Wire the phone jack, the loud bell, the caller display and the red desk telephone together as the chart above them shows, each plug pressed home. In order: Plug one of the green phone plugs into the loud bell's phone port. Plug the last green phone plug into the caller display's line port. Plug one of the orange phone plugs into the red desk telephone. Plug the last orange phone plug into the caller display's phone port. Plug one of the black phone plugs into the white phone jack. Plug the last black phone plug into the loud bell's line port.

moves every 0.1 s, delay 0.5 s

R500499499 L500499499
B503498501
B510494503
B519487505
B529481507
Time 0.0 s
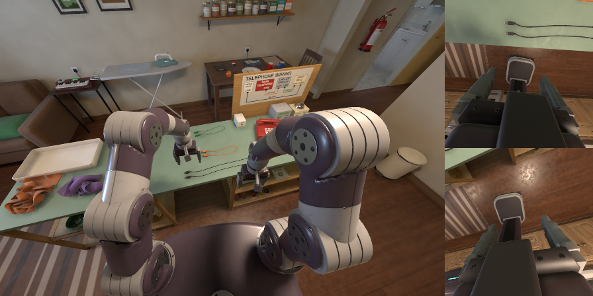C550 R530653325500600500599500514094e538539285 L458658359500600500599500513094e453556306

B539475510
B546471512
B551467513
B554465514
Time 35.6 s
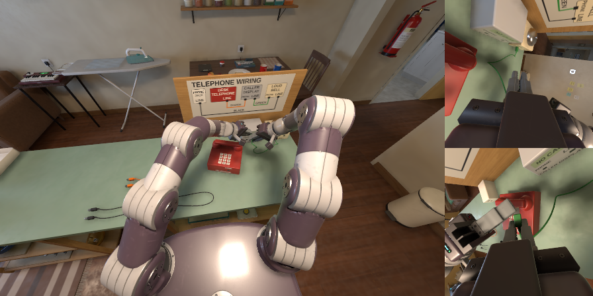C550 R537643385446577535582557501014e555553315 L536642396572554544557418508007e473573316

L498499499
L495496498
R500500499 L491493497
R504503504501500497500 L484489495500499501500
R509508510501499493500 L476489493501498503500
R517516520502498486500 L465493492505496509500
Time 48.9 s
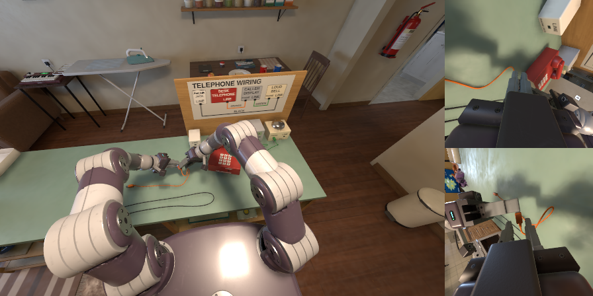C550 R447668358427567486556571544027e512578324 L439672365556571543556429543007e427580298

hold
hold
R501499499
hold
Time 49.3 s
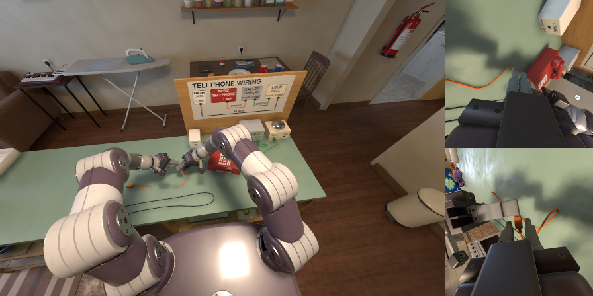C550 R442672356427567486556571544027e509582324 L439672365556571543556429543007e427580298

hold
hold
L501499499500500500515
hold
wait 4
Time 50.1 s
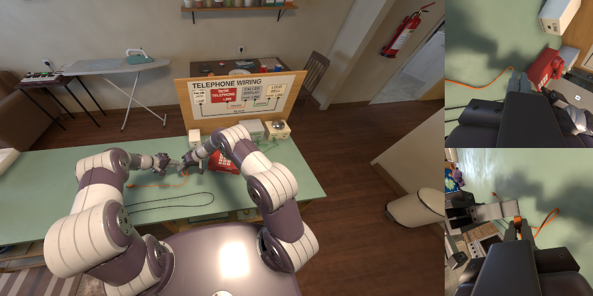C550 R442673356427567486556571543014e509583324 L439672365556571543556429543007e427580298

R501499498499500500500
R502500493497500496500 L497496499
R504501486494500491500 L493492498
R507502477491501482500 L487487496
R511502471489502474500 L482485493501502502500
R516500474491506469500 L479489490502507506500
R520498482495510467500 L478496488502513510500
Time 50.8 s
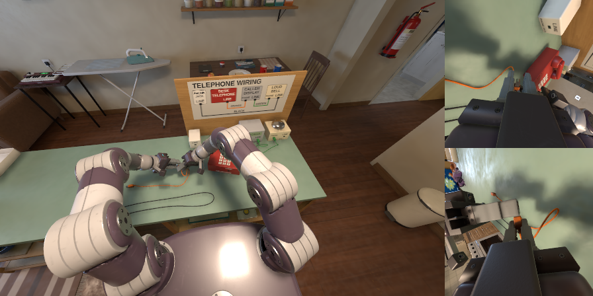C550 R442673356427567486556571543014e509583324 L439672365556571543556429543022e427580298

R521493495502515468500 L478504488504519515500
R519489506509517471500e492489490 L478511487506524519500e493499505
R515483515516519475500e493493489 L476513485506527520500e491497507
R511477522522521480500 L475513484506528519500e491498506
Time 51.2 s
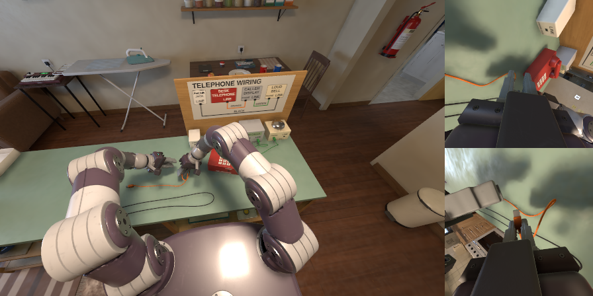C550 R445674348444580478572560534014e505577321 L433668364556571543557430542022e425578296

R505471526526521486500 L475512484506529519500
R499467526526519491500 L475511486505530519500
R497473521521514495500e495497490 L474511487504530518500e494502506
R497480515515509498500 L473510489503531517500e493501507
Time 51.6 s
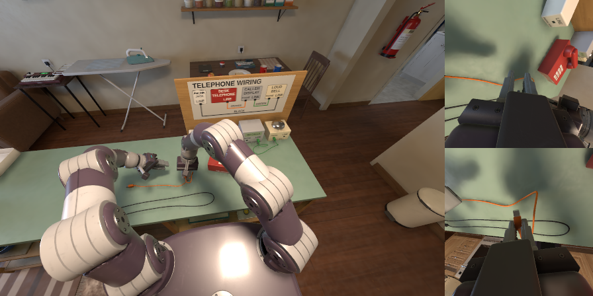C550 R452672344476596484594527519014e500570314 L425668360552578536575439525022e422577296

R499490508508505500500 L472510489503531516500
L472510490503531516500
L472509489502532515500
L470507489501532514500
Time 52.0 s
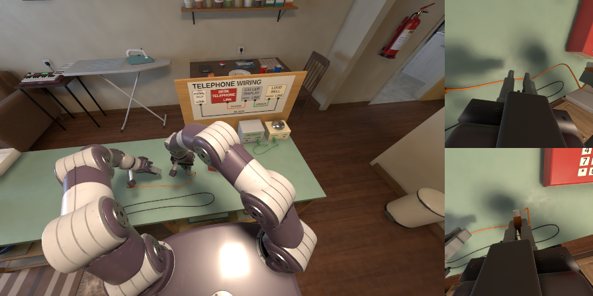C550 R455662355502598520600500490014e497565306 L413675353540589522591464480022e419577297

L470506491500532514500
R501499499 L470506493499532513500
L472505493499531512500
L475504493499529511500
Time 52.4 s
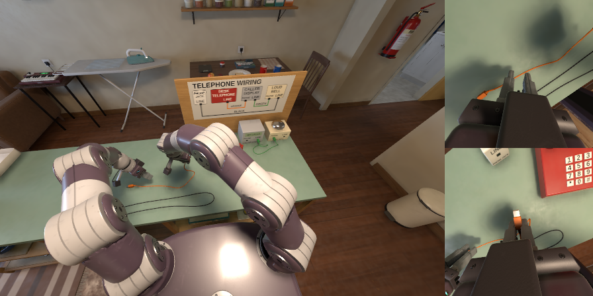C550 R454657359506594533598500481014e496564303 L401679349527596512579486440022e416578299

L481501495499522509500
L488499497499514506500
L494499498499507503500
L499499499500503501500
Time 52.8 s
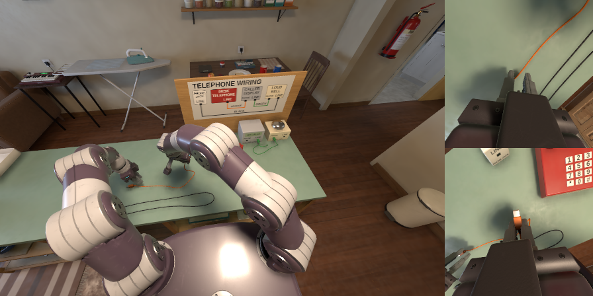C550 R454657359506594533598500482014e496564303 L388682345512599504544498410022e413581300

hold
hold
L501499499
hold
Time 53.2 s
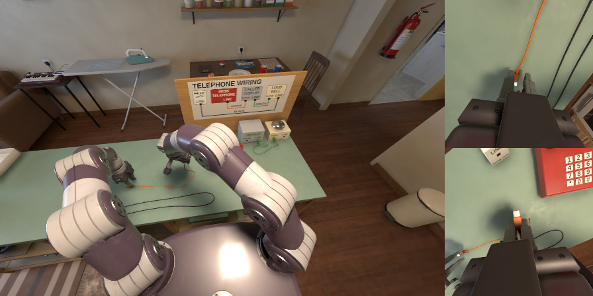C550 R454657359506594533598500482014e496564303 L379683343501600500514500401022e412582300

hold
L496502499500499500500
L490505498500498500500
L482510496500496501500
L477513495500495501500
L477515496500496501500
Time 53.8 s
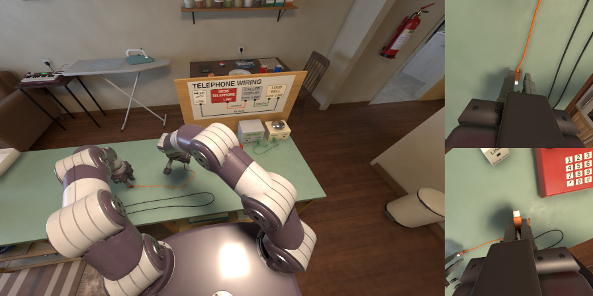C550 R454657359506594533598500482014e496564303 L379684343500600500511500401022e412582300

L482515497500497501500
L489513498
L496510499
L500507499
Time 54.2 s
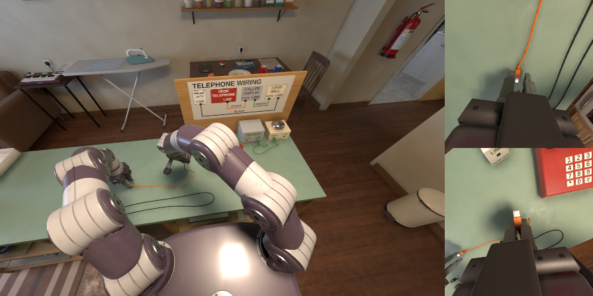C550 R454657359506594533598500482014e496564303 L375685343500600500513500401022e409585301

L501505499501499500478
hold
L501500499500500500500
L501500499
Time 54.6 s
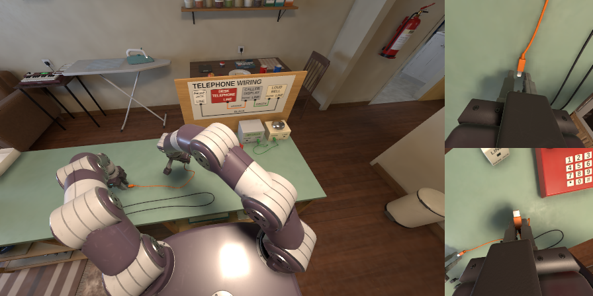C550 R454657359506594533598500482014e496564303 L366693341500600499519499402022e404593301

hold
hold
R502498499 L501499499
R505492498 L501495499
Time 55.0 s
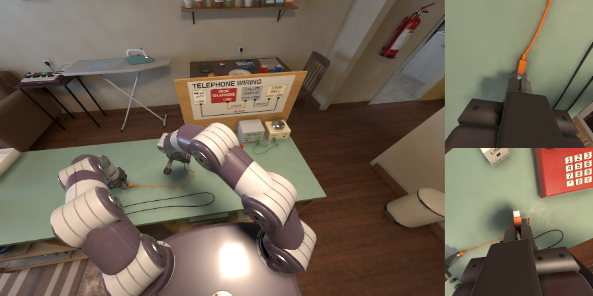C550 R454657359506594533598500482014e496564303 L366695341500600500520500402007e403594302

R510483498 L501488499
R519469497 L503475499
R527460496500500499500 L504463499
R537462493e514484493 L506453497e506464495
R545470491e514489493 L507447496e507457494
R553482489e518490491 L508441494e509453492
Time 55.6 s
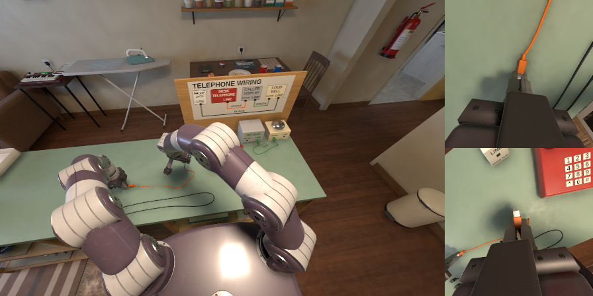C550 R455656359506594533598500482014e497563303 L366695341500600500519500402007e404594301

R557491488 L507439492
R551500489 L508444492
R541507491 L509451494
R535515493 L509456495
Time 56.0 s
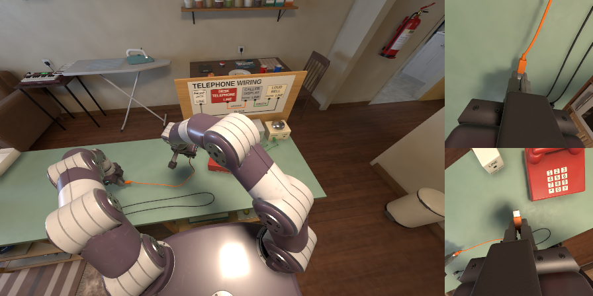C550 R465642358506594533598500482014e506553298 L367681341499600500519501402007e406583299

R532530496 L516460490
R531543497 L526465483
R526548497501500500500 L538475475
R520545497 L545488470
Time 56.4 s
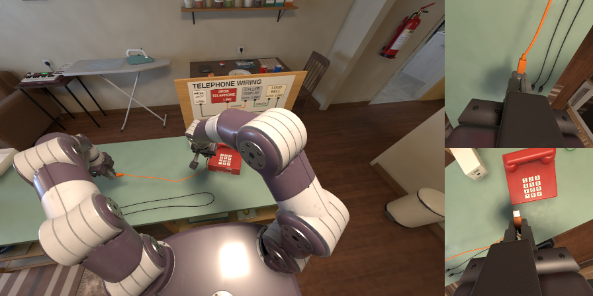C550 R486638354505594534598501482014e521545291 L370658338499600501519501402007e411565294

R514535496 L544505469
R509524497 L540520471
R504511498 L531534477
R501503499 L523540483
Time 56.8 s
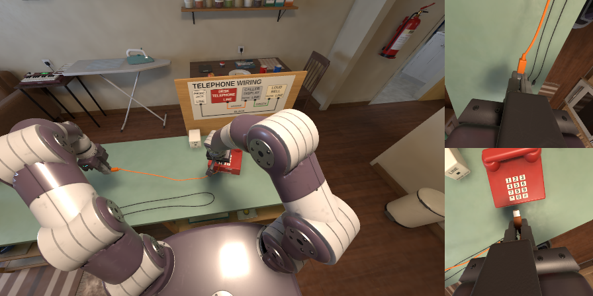C550 R500650352507594533598499482014e524547292 L376641334499600501519501402007e418551288

L515533488
L510521492
L506509496
hold
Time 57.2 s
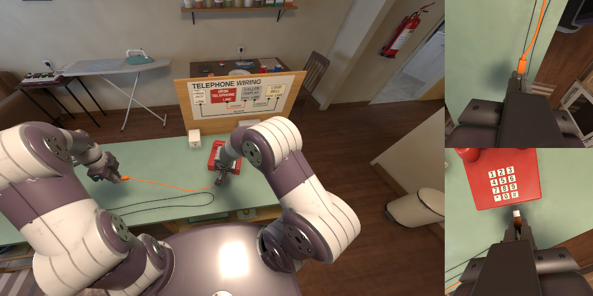C550 R505665351506594534598500482014e523555298 L393642323499600500519501402007e428544279

hold
hold
hold
hold
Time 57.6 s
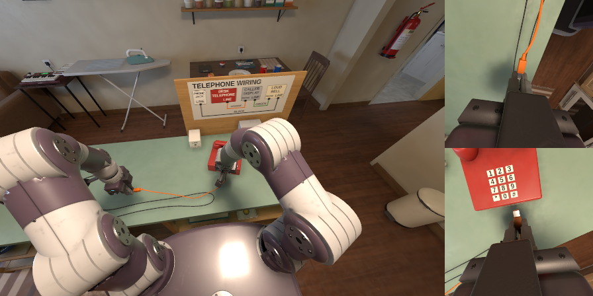C550 R506666351506594534598500482014e523555297 L400656317500600500519500402007e428547281

hold
R502507499 Le503504496
R503517498
R504529497500499500500
R504535497
R503537497
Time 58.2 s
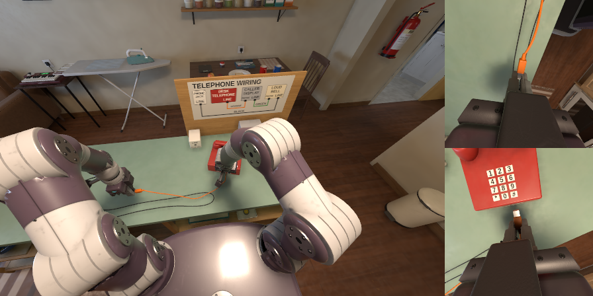C550 R506666351506594534598500482014e523555297 L401657317500600500519500402007e428547281

R501532499
R501522500
R501511500
R501504499
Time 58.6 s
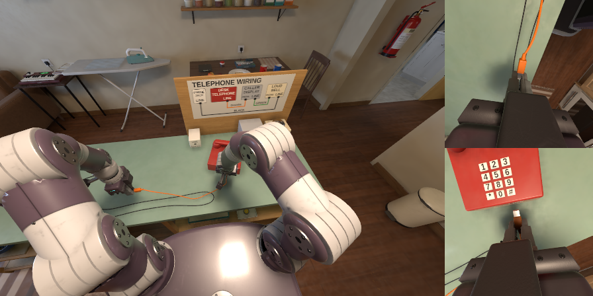C550 R507674351506594533598499482014e522559299 L401655317500600500519500402007e429546280

hold
hold
hold
hold
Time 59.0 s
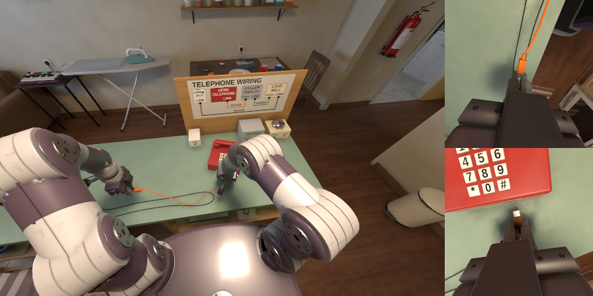C550 R507686351506594533598500483014e521570302 L401655317500600500519500402007e429546280

R500499504499500500500
R500499508498499501500
R500500508
R500499507
R501499505
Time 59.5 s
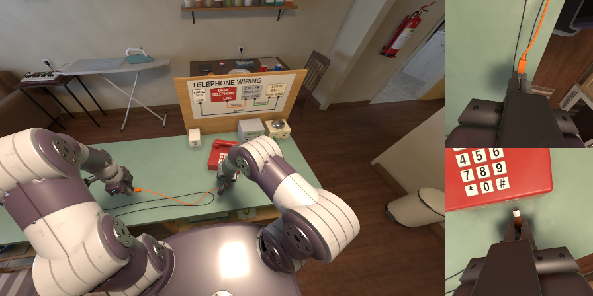C550 R507686351506594534598500483014e521572302 L401655317500600500519500402007e429546280

R502499506
R502499507
R502499508
R502500510
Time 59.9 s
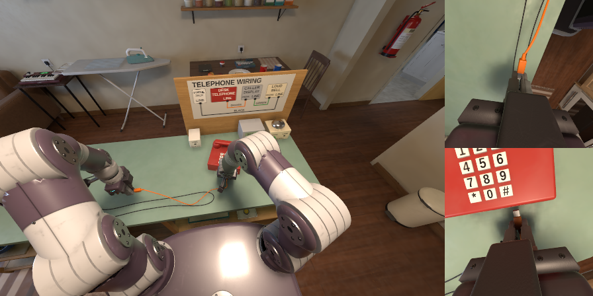C550 R507687354505595532599500484014e521571305 L401655317500600500519500402007e429546280

R501500510
R501500509
R501500507501500500500
hold
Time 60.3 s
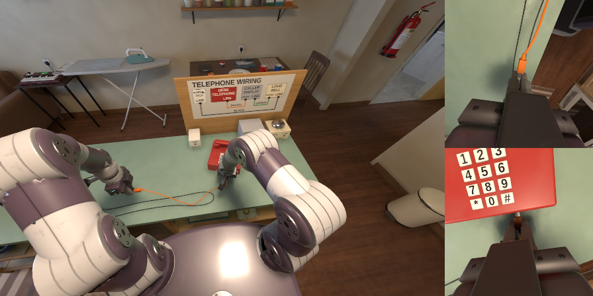C550 R507686356505595532599500483014e520571308 L401655317500600500519500402007e429546280

hold
hold
R500500503 L504500506500495500500
R500500500501500500515 L507500512500489499500
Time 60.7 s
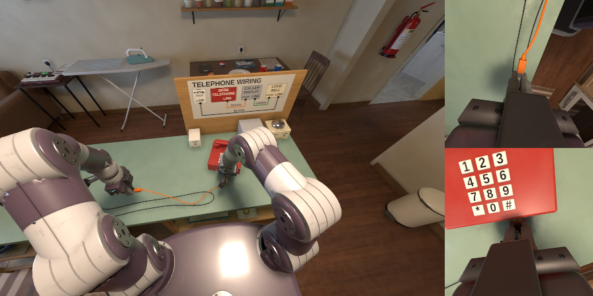C550 R508686359505595531599500483014e520572311 L401655317500600500519500402007e429546281

R500500499500500500511 L512501519501480497500
L515501524502472495500
L519500527502468494500
R500498498 L523500528502466494500
R500494497 L525501528501466493500
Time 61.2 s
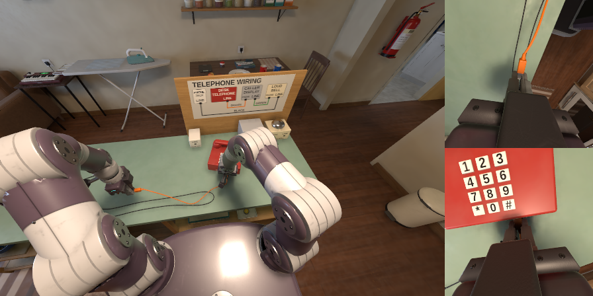C550 R508686359506595532599500483014e520572310 L401655318500600500522500402007e429546281

R500490494 L526501529500465492500
R501481491 L527501530499465492500
R502471489500500501505 L527501529499465492500
R508464491 L528501528499465491500
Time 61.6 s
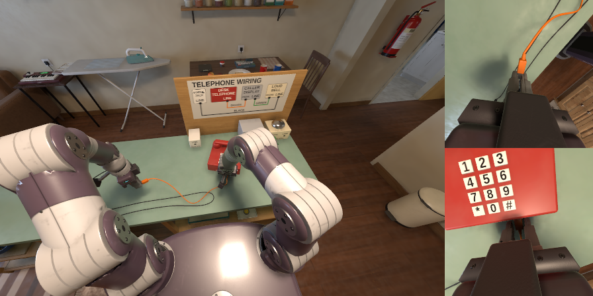C550 R508687358506595532599500483025e520572309 L407656327505600502556499417007e429548285

R515462495498500500500 L530500527498466490500
R530470499493500498497 L532499527496466490500
R544482500488501498500 L532500527495466490500
R550494498484501501500 L531500525495468490500
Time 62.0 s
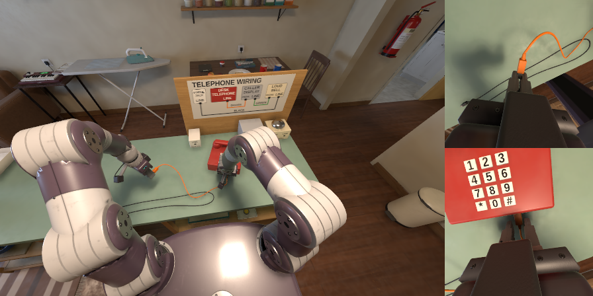C550 R507682356506595532599500483025e521568306 L417657340513599506589491454007e431551292

R549500494482500506507 L530499522495470490500
R539499494485497513500 L531499519494472490500
R526494499490494520500 L533500517493472489500
R517488507497493524500 L535501517493471489500
